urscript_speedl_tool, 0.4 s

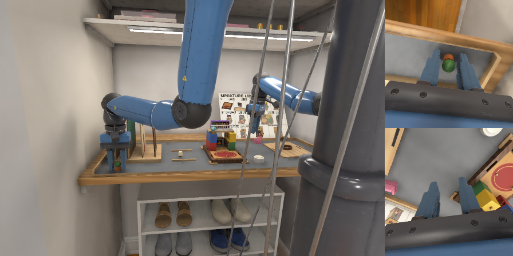R 288 209 915, -6 100 3, -59 -1 -81, 35. L -262 300 683, 0 100 0, -99 0 -14, 31. Base. Camera 328, 1 22 98, 100 -2 0

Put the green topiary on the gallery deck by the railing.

speedl(in_tool([0.007, -0.101, 0.011, -0.04, -0.05, -0.65]), a=5) # right
rq_move(176) # right
speedl(in_tool([0.000, 0.000, 0.001, 0.00, 0.00, 0.00]), a=5) # left
rq_move(192) # left
set_base([0.000, 0.000, 0.000])
